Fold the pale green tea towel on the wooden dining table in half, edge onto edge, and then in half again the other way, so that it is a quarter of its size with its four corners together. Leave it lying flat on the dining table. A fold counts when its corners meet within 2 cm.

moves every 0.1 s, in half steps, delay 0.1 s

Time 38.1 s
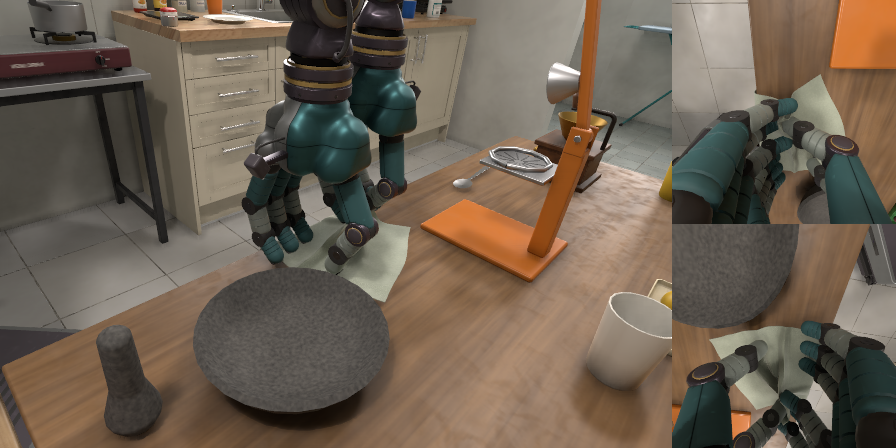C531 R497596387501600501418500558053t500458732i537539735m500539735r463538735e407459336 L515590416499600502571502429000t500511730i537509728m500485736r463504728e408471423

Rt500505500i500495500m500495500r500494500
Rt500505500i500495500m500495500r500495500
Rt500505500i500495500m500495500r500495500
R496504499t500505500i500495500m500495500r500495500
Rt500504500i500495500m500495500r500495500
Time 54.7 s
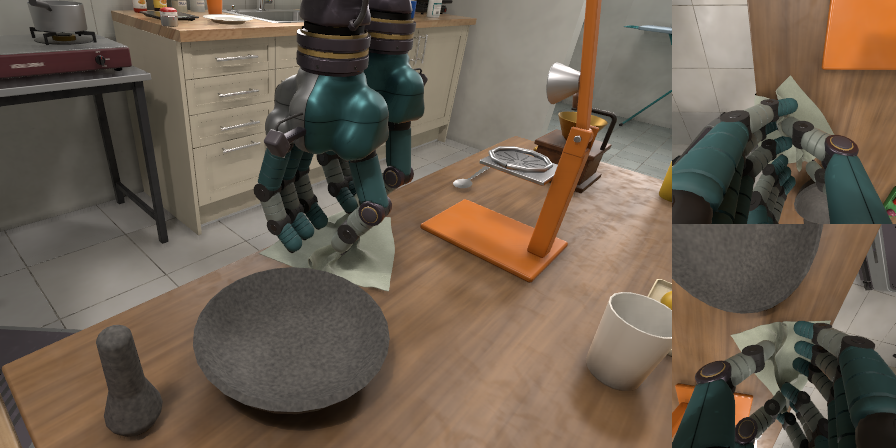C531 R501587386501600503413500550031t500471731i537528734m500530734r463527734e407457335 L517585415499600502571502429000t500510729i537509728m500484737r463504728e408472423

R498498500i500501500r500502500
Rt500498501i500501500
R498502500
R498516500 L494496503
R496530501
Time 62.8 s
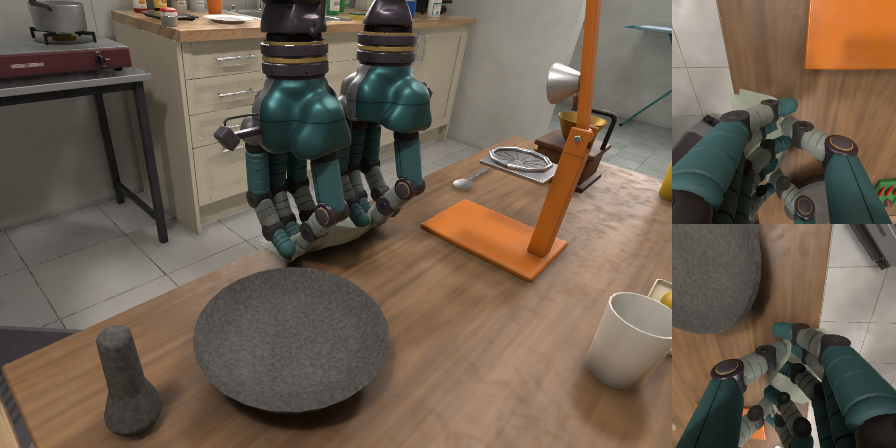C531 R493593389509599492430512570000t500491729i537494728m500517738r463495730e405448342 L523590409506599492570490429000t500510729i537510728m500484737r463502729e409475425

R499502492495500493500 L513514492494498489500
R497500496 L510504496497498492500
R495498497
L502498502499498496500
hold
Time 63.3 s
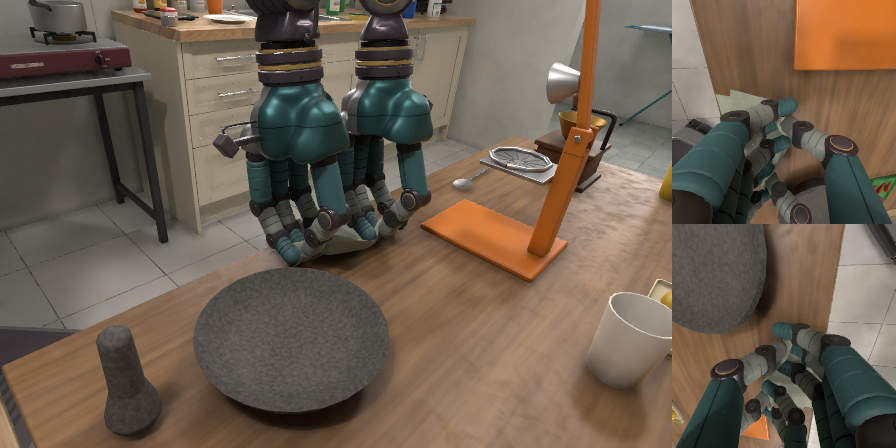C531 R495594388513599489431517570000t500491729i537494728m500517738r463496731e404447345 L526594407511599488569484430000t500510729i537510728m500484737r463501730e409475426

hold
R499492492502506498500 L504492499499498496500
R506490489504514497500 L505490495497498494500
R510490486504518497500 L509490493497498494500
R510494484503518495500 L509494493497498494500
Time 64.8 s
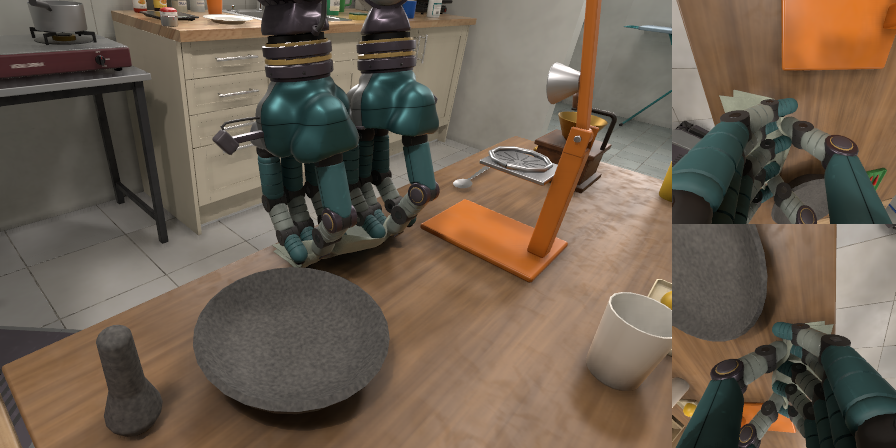C531 R498589385514599492444514582000t500491729i537494728m500517738r463497731e404445342 L528589405514598485569479430000t500510729i537510728m500484737r463502729e408471427

R483436511510498511500e500502472 L475432524509498509500
R478440518512500510500 L470434529512500510500
R475442522512500512500 L465436536514500514500
R468448527515500516500 L458442541517500516500
R463454534515500518500 L453448546517500518500
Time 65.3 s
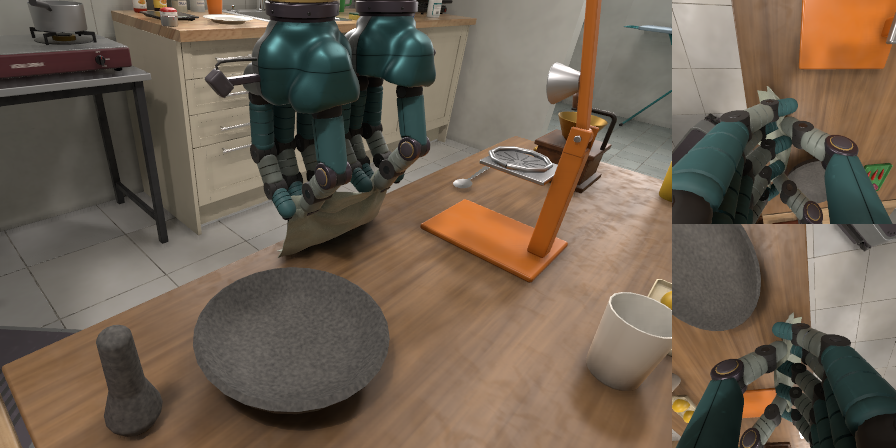C531 R493574390504600502441501581000t500491729i537494728m500517738r463496731e402440335 L521572412506600495570492430000t500510729i537510728m500484737r463503729e406460425

R459462537517500518500 L447458551517500520500
R458470541517500518500 L446468553519500519500
R454486542517500520500i500499500 L444484553521500521500
R452502544517500518500 L443500551520498521500
R454522542512500510500 L447522549517498518500
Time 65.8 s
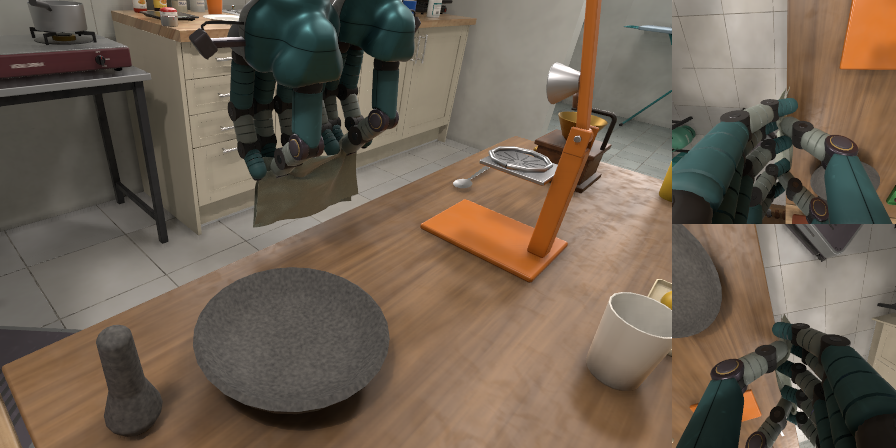C531 R481567402489598517442480579000t500492729i537494728m500517738r463496731e401441330 L507564426490599510570514430000t500510729i537510728m500484737r463503729e405455424

R457534537505500505500 L454534544512500514500
R470544527 L466544532
R482554517 L479554520505500503500
R491558505 L489560510
R496558499 L496558503
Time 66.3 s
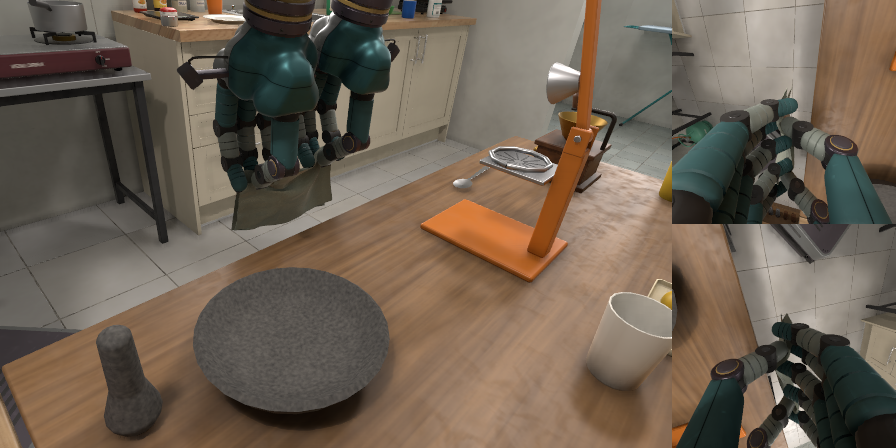C531 R473578409485597520443475578000t500492729i537493728m500517738r463496731e403446331 L498576435482597517569524431000t500510729i537510728m500484737r463504729e406458423

R499552496 L498550500
R499546496 L498546498
R501536494 L503540495
R505528491 L507532493
R503516491 L503518495
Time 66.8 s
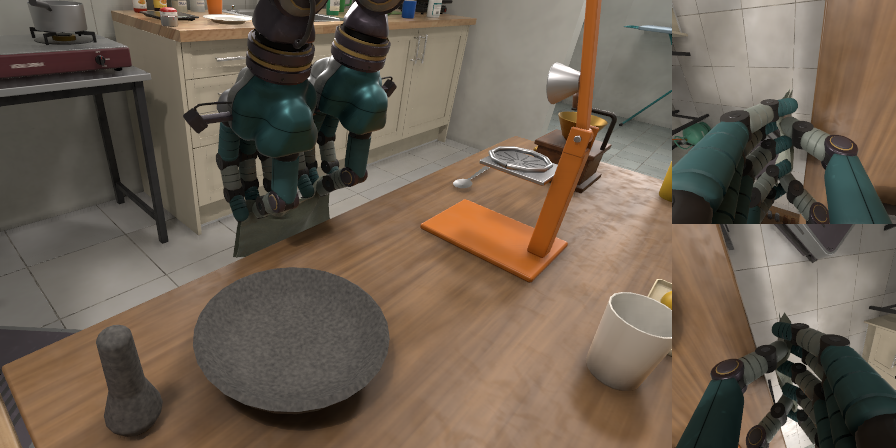C531 R474591409485597520443474578000t500492729i537493728m500517738r463496731e406454332 L499590434482597517569525432000t500510729i537510728m500484737r463504729e408469423

L500504498
hold
hold
hold
R501500496 L498496500
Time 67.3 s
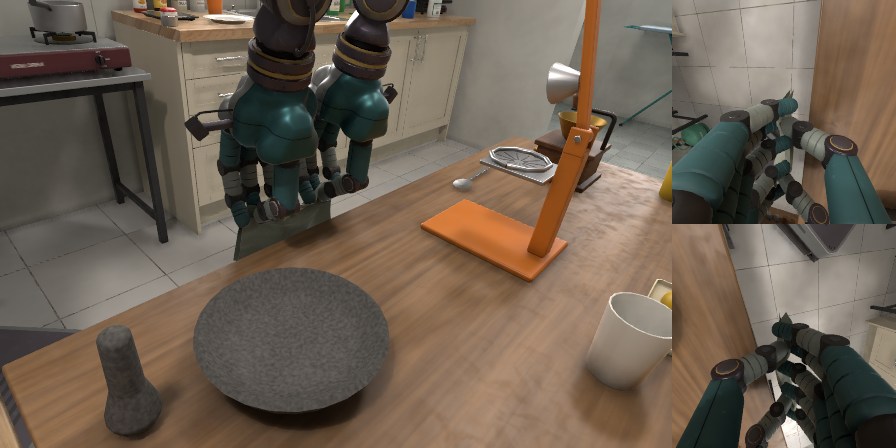C531 R474592408485597521443475578000t500492729i537493728m500517738r463496731e406455332 L500592433482597517569525432000t500510729i537510728m500484737r463504729e408473423

R508500489 L505496493497500496500
R515500481 L514498486495500493500
R519500477498502498500 L519500481493500493500
R520500475497502496500 L521498479493500491500
R521498477495500493500 L521498479492500489500
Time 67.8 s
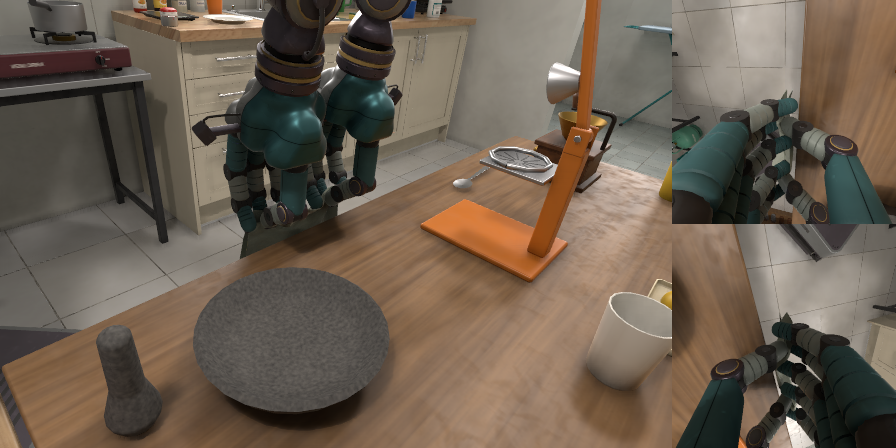C531 R478593405486597520443475578000t500492729i537493728m500517738r463496731e406457332 L504593429486598513569520431000t500510729i537510728m500484737r463504729e408474424

R520496475491500491500 L523494476492500489500
R520496475490502489500 L523494476490500489500
R522498474490502489500 L525496476490500489500
R522496474490500489500 L524496474490500489500
R522496474491500491500 L524494474492500489500
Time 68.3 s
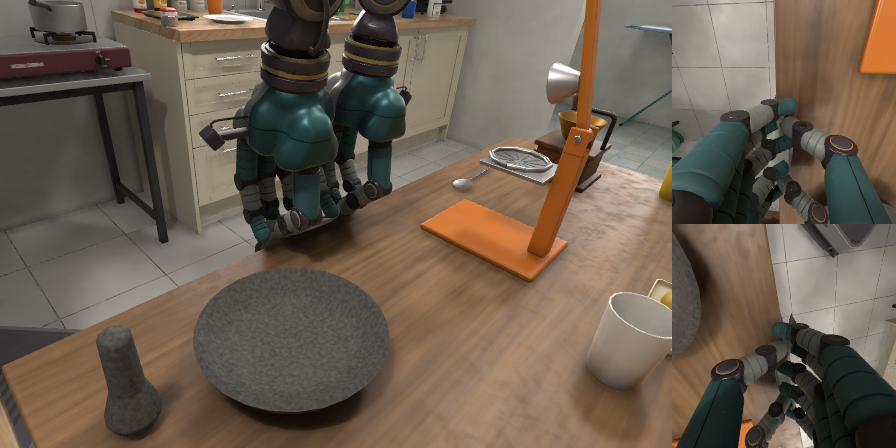C531 R484593399493599513441485580000t500492729i537493728m500517738r463496731e406455333 L511593422494600506570508429000t500510729i537510728m500484737r463504729e408473424

R522496472490502489500 L523494476490500489500
R522496472488502490500 L524494474490500487500
R522496474488502490500 L525494476490498487500
R522498474488500490500 L525494476490498487500
R524498474490500489500 L525494476490500489500
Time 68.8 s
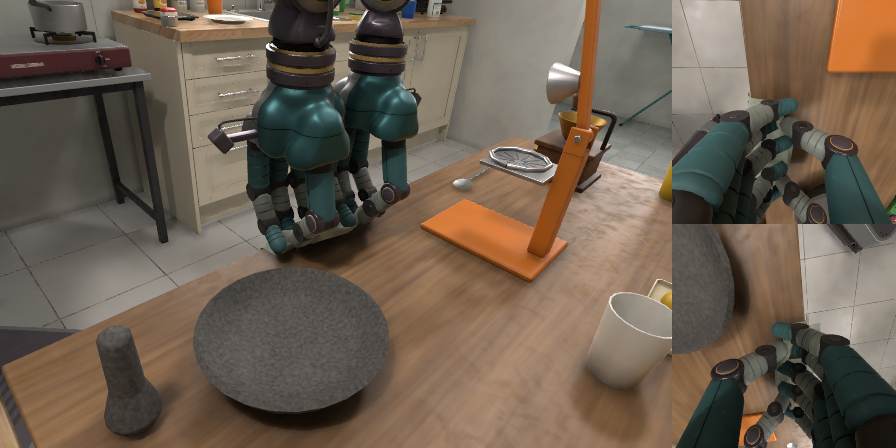C531 R491593392501600505441497581000t500492729i537493728m500517738r463496731e405452336 L518593415502600497571496430000t500510729i537510728m500484737r463504729e408473425

R522498472490502489500 L523494476490500489500
R522496474490502489500 L523494476492500489500
R521496477490500489500 L521494479492500489500
R521496477490500489500 L521494479490500489500
R519496477491500491500 L519494481490498489500
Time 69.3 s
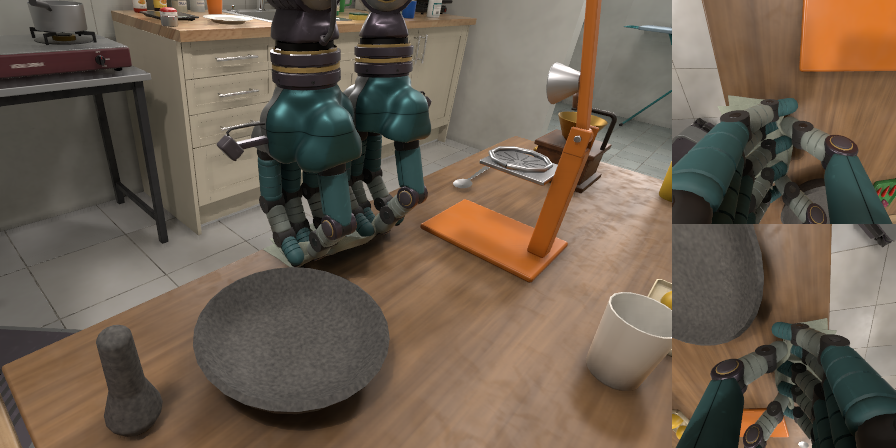C531 R498593385509600497441508580000t500492729i537493728m500517738r463496731e405450339 L525593408510599490570486430000t500510729i537510728m500484737r463504729e409474426

R512496484 L510494488
R501496494497502496500
hold
R498496498 L498494502500500498500
hold
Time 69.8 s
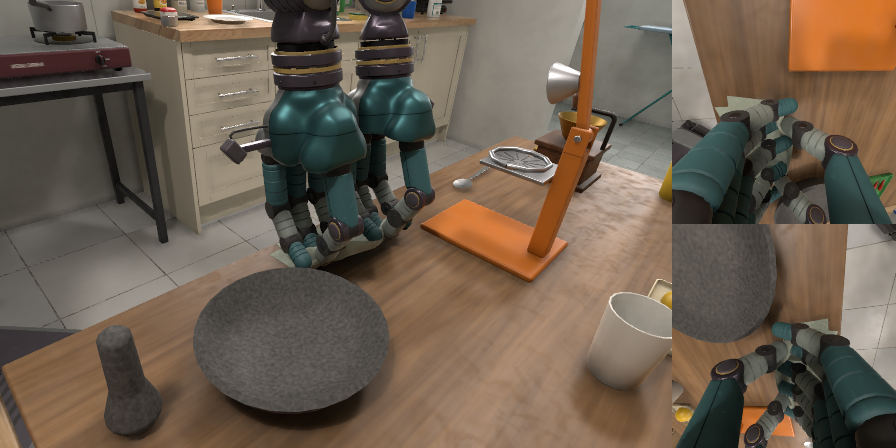C531 R500592383512599494442512581000t500492729i537493728m500517738r463496731e405449340 L527593406513598486570481431000t500510729i537510728m500484737r463504729e409473427

R499494496498500498500 L500492502
R505478495493496493500 L504474499499500496500
R511460492486494488500 L510454498497500494500
R515448492483496484500 L514438496492500489500
R519446489483498484500e490476530 L515438496488500488500
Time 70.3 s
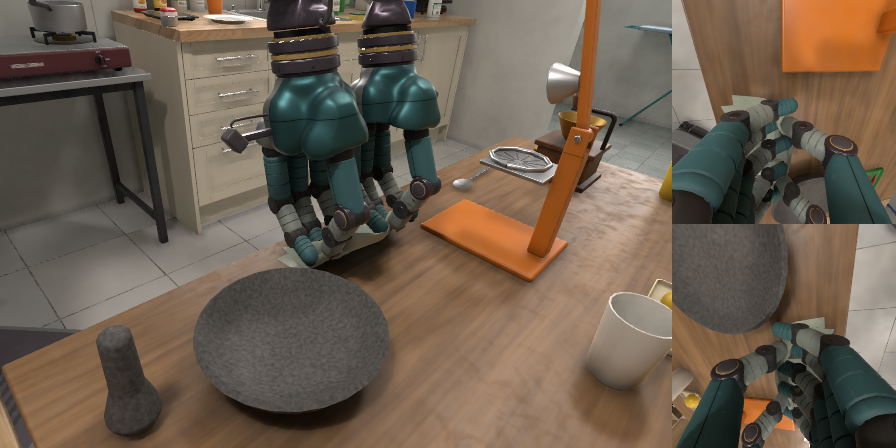C531 R503587382518598488440521578000t500492729i537493728m500517738r463496731e403445343 L529587405516597484569478431000t500510729i537510728m500484737r463504729e408470427

R524448484486500486500 L519440493486498486500
R527450482486502486500 L523442490486498486500
R529450481486502488500 L524442486488500488500
R527452482488500488500 L524442486488500488500
R527456480488500488500 L522444484490500489500
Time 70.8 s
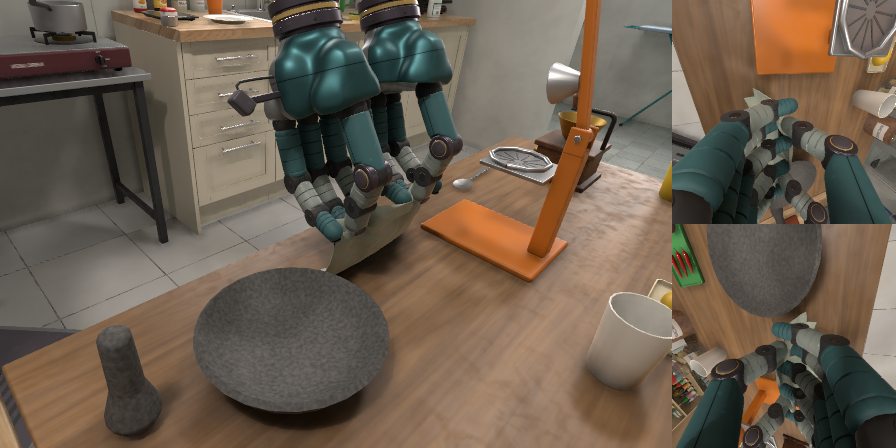C531 R510574377530593476444537574000t500492729i537493728m500517738r463496731e400437349 L536572402527592473565462435000t500509729i537510728m500484737r463504729e406456433

R523460480490502489500 L518450487491500491500
R520470483493502493500 L518464485493500493500
R516484483495500495500 L514482486495500495500
R508496489 L509492491
R501498496 L502496498
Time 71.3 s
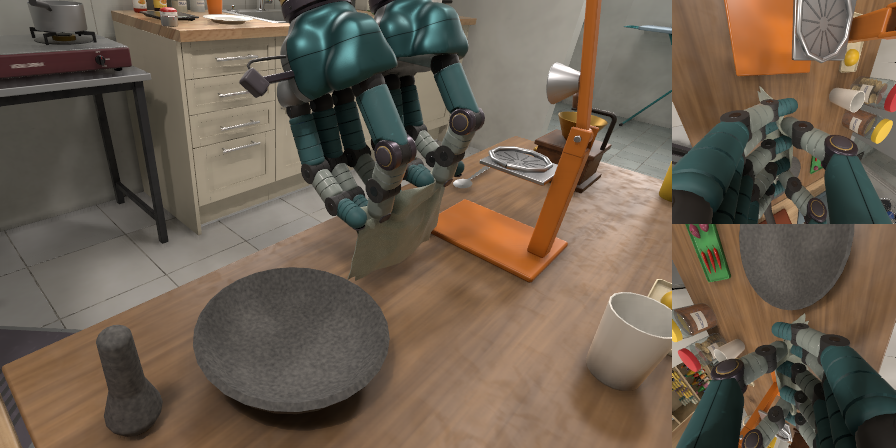C531 R516567372535589471447545572000t500492729i537493728m500517738r463496730e399434352 L541565398532589468563454437000t500509729i537510728m500484737r463504729e406454435

R493504505 L491502505
R485514510 L484512513
R482522515 L482518517
R480522517 L480522517
R478524518 L477524520
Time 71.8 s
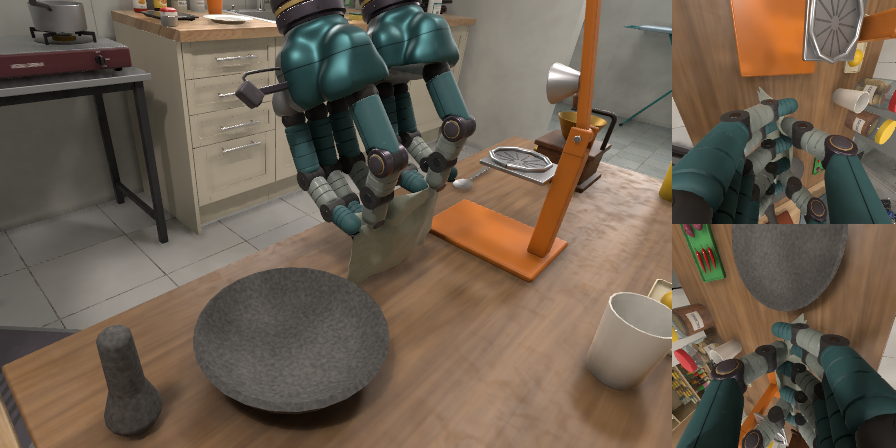C531 R514571375536589470447545572000t500492729i537493728m500517738r463496730e399434354 L539568400533589467563454437000t500509729i537510728m500484737r463504729e405452437

R478524518 L473524524
R475524520 L472526527
R473526522 L472530527
R475528522 L472530527
R473528522 L470530527
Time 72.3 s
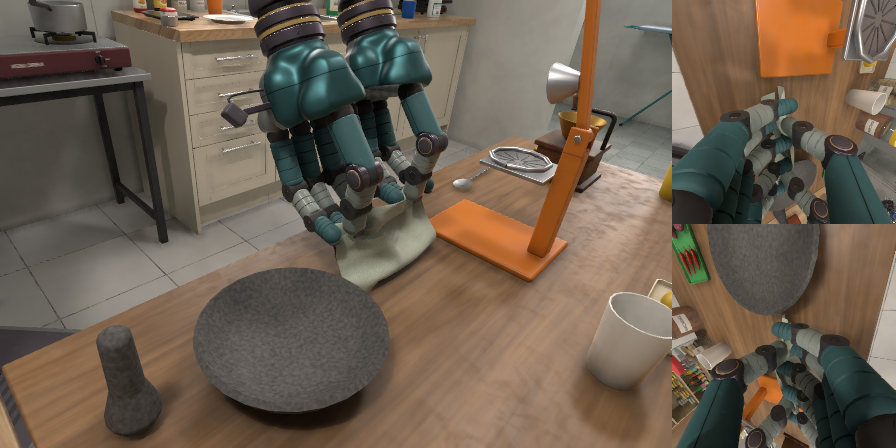C531 R508579381536588470447546571000t500492729i537493728m500517738r463496730e399436358 L532577407533588467562453437000t500509729i537510728m500484737r463504729e404448442

R471526523 L470532529
R471524523 L470530529
R471524523 L470526529
R471522523 L470526529
R471518523 L472524529
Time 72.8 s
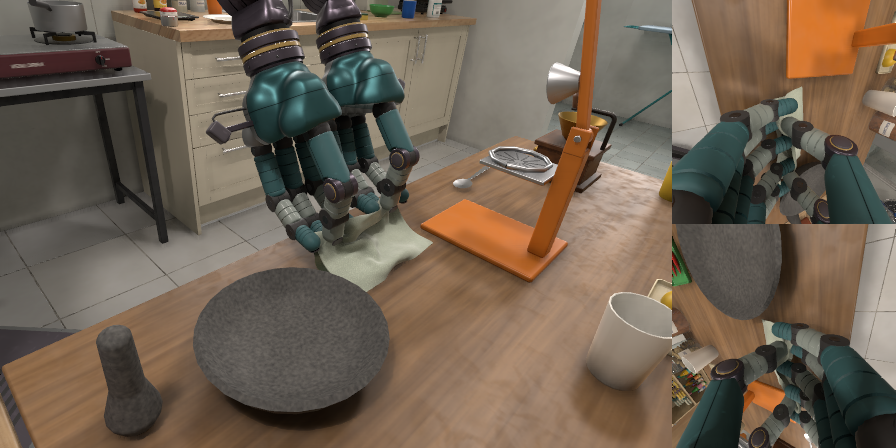C531 R502587387536588470447546571000t500492729i537493728m500517738r463496730e398437364 L525586414533588467563453438000t500509729i537510728m500484737r463504728e403445449

R473516522 L472520529
R475512520 L476514526
R476508516 L477510522
R485504508 L486506512
L495500505
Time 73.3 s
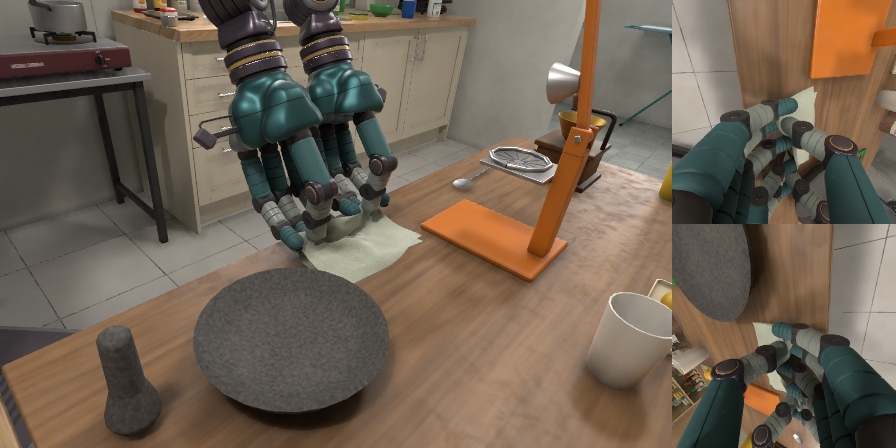C531 R496591394536588470447546571000t500492729i537493728m500517738r463496731e397438370 L518592421533588467563453438000t500509729i537510728m500484737r463504728e402444456

hold
hold
hold
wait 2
R494496499
R490498502 L500498500
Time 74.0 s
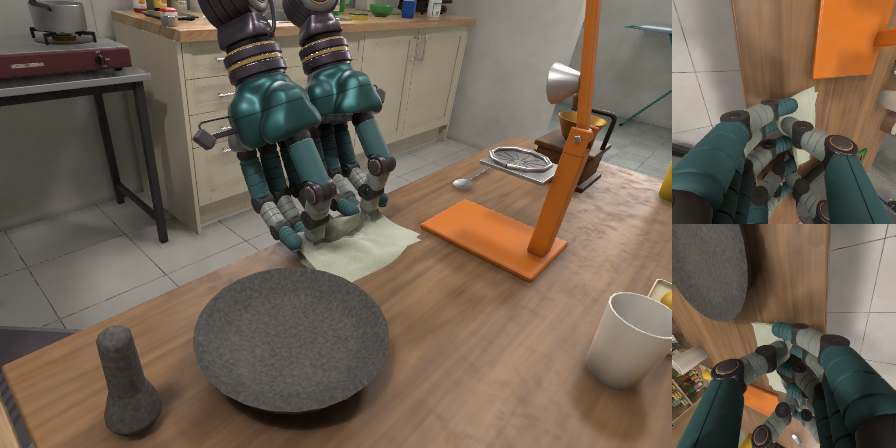C531 R495592394536589470447545571000t500492729i537493728m500517738r463496731e398438370 L518592421533589467563454437000t500509729i537510728m500484737r463504728e402444456

R486498504 L498500500
R487500506 L496500503
R487498506
R489498506 L498498500
R492496503
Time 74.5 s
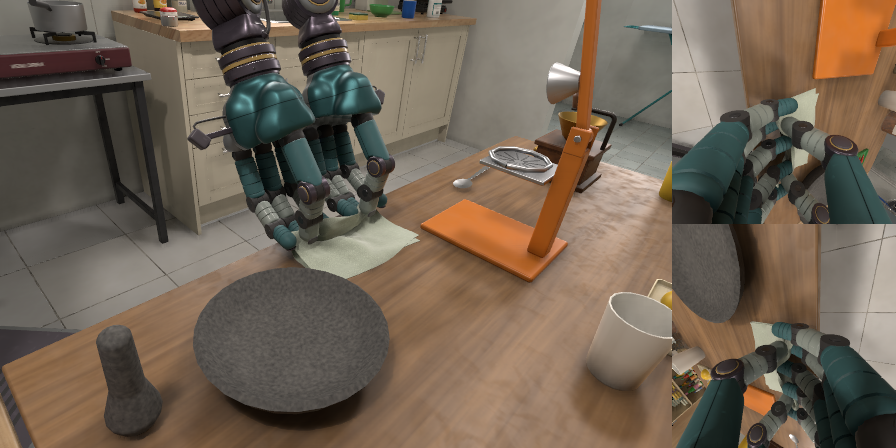C531 R493592396536589470447545571000t500492729i537493728m500517738r463496730e397437372 L518592421532589467563454437000t500509729i537510728m500484737r463504728e402444457

R494496501
R496496499
hold
hold
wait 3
R495490497502500502500t500516491i500504501m500477490r500499499 L498490500502500502500t500484491i500496501m500521491r500497501
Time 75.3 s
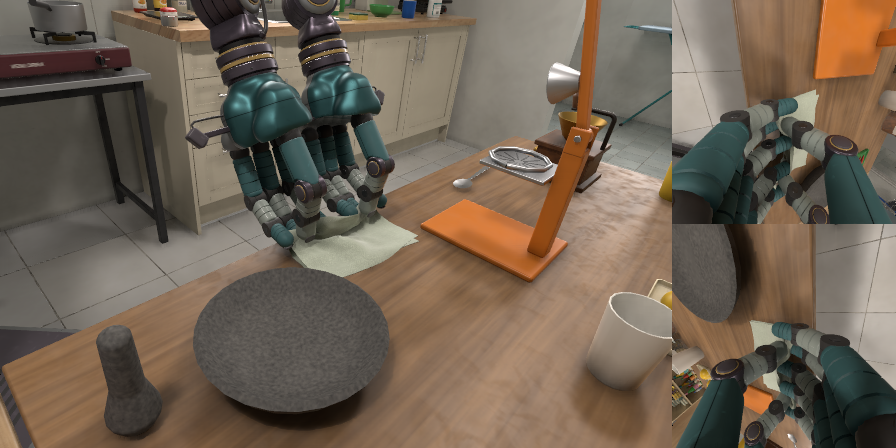C531 R492593397536589470447545571000t500492729i537493728m500517738r463496730e397437372 L517593422532589467563454437000t500509729i537510728m500484737r463504728e402444457

R493486497505500505500t500494499i500523505m500498495r500519503 L496484501505500505500t500506498i500477505m500500496r500478505
R493484495507500507500t500470503i500538506m500516497r500543505 L496484501509500507500t500530503i500458507m500483498r500455507
R493488497509500509500t500460504i500543505m500526498r500549504 L496488501511500508500t500540504i500455505m500473498r500450505
R496490501512500510500t500464503m500525499r500535501 L496492499512500510500t500536503i500469502m500474500
R496492501512502512500t500475500i500525500m500523499r500519499 L496494499512498510500t500524501i500476500m500478500
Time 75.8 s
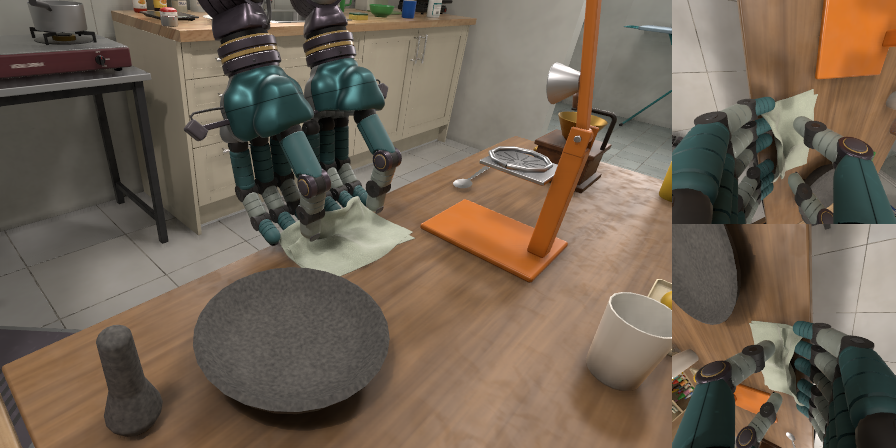C531 R490591397530592475444538573043t500463732i537533735m500535735r463539735e397436367 L517591423527592472565461435045t500538732i537467735m500465735r463459735e402443451

R496494501512500510500t500487500i500515500 L496494499512500510500t500512500i500485500
R492494503509500509500m500508500r500504500 L494492501512500510500
R490490504509500507500 L490490504509500509500
R489484506507500507500 L491484505507500505500r500499500
R490472502505500505500 L491472507505500503500
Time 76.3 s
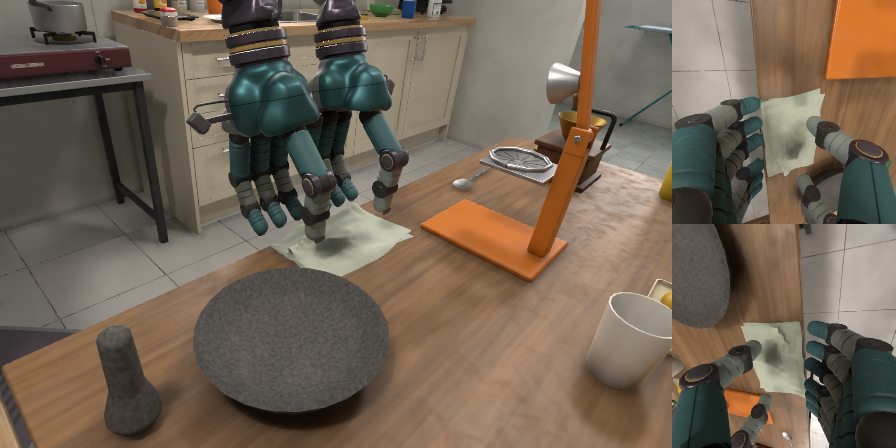C531 R489590398522596483441527577077t500446732i537552735m500551734r463551735e399437357 L515590424519596481568473432077t500554732i537449735m500449735r463449735e403445441

R490458502 L497458507
R495440491 L507438505502500502500
R497428480 L518426499
R507424467 L531426491
R512434460 L538434486
